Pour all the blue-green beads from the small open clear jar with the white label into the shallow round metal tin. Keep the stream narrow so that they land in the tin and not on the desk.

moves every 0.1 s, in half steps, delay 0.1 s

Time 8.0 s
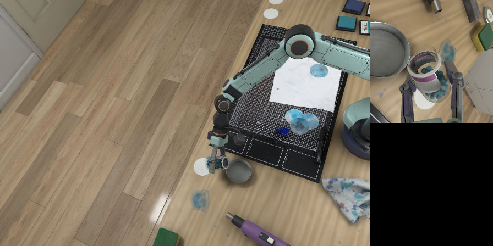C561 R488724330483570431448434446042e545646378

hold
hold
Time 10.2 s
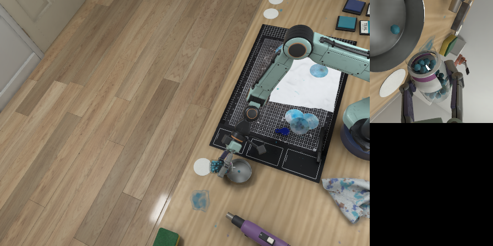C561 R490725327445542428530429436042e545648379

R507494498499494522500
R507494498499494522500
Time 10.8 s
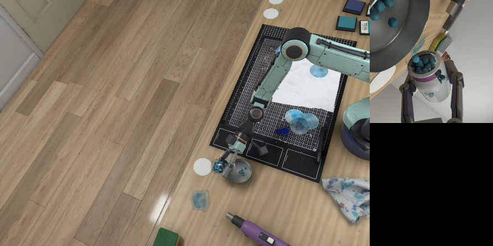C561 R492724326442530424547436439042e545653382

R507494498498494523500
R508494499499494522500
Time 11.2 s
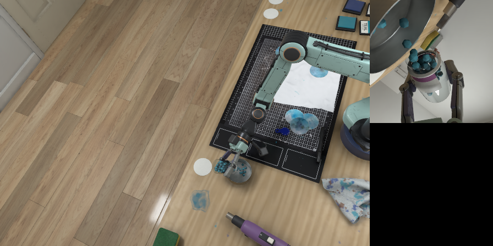C561 R493723326441522422557443441042e545658384

R507490498496494522500
R507486498496494522500
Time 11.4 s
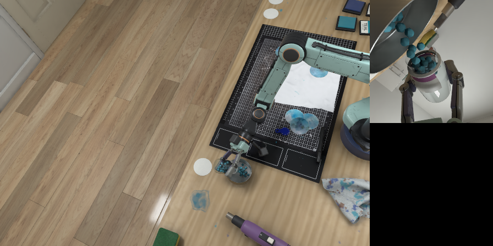C561 R494722326442517421562446443042e545660385

R507482498496494522500
R507480500496494522500
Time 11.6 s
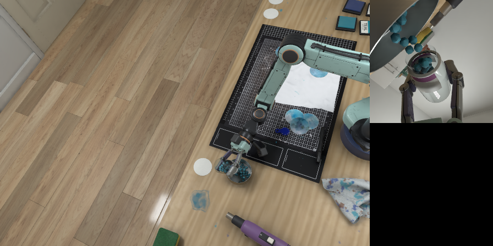C561 R494721326442512419566450445042e545661385

R507480500496494522500e505516516
R507478500496494522500e507516520
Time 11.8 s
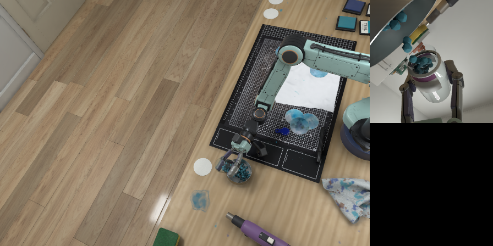C561 R495719326443508418571454446042e545663386

R508480499497494520500e509516522
R508482499497494518500e508514519
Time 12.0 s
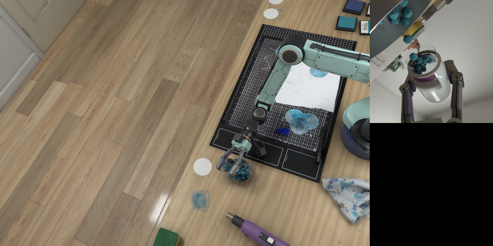C561 R496717326444503417575458448042e546664388

R506484499496496515500e510514517
R503488500497496510500e508512516
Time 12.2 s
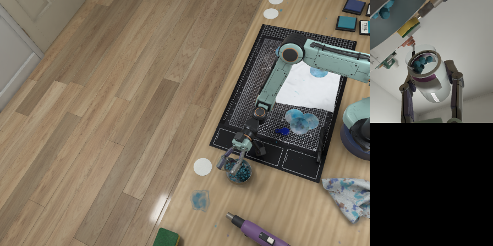C561 R497716325446499416578462450042e547665390

R503492500498498506500
hold
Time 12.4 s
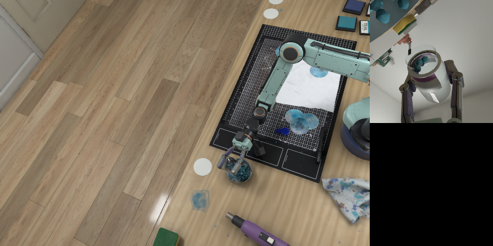C561 R497715325446497416579464451042e547666391

hold
hold
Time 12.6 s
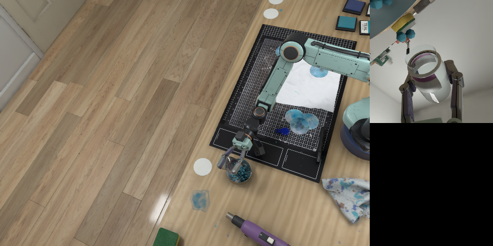C561 R497714325447496416579464451042e548666391

hold
hold
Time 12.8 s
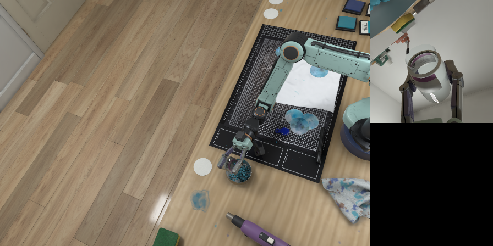C561 R497714325447496416579464451042e548666391

hold
hold
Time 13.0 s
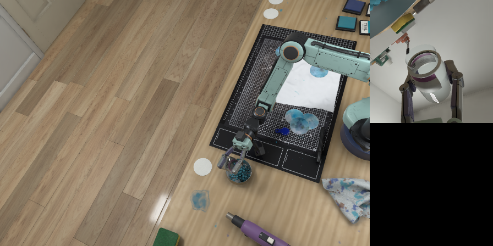C561 R497714325447496416579464451042e548666391

hold
hold
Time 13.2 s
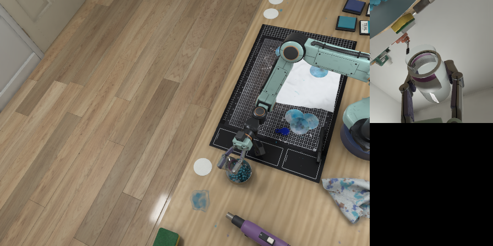C561 R497714325447496416579464451042e548666391

R500498500498502493500
R500498500495502484500
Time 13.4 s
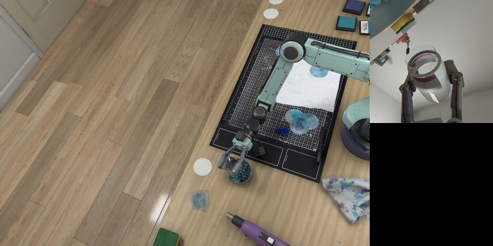C561 R497714325447497416579464451042e548666391

R498496499491504468500
R498496499485506456500
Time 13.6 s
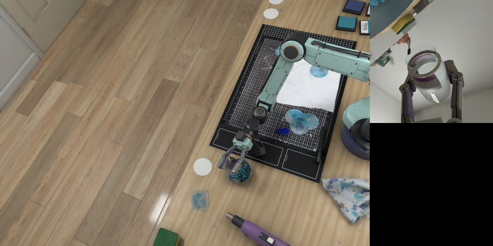C561 R497714325446498416577458451042e548664391

R497494498482508444500
R496496495479508434500
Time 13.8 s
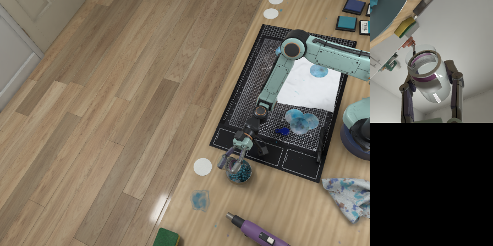C561 R497714325444502417569446452042e548662392

R496494492477508430500
R494496491478508429500
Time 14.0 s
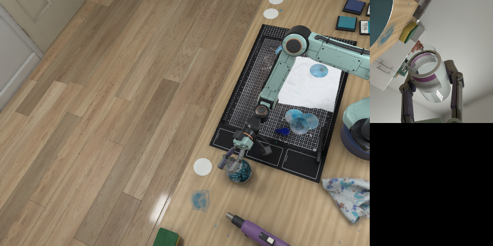C561 R496713325443508418555430455042e549657391

R493498490478510429500
R491500486477510428500
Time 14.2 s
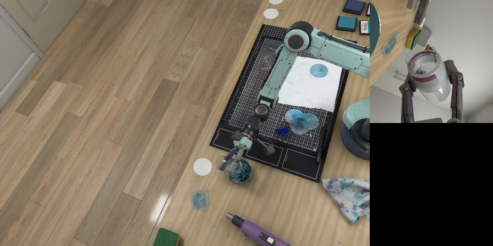C561 R496713324443515419538417459042e549654391

R490500483477510428500
R488502479477508428500
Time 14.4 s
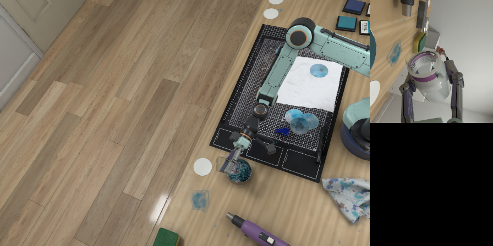C561 R495713323445521419517408464042e549651390

R487504478477510428500
R487506478477510428500
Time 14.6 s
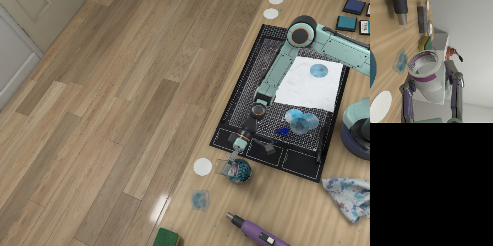C561 R494713321448527419496405470042e549649388

R485506476477510428500
R485508474477510428500
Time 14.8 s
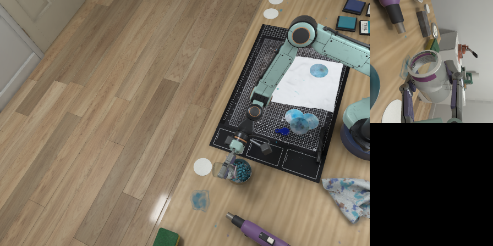C561 R493714319452532418474406478042e549648387

R483512472477510428500
R483514472477510428500
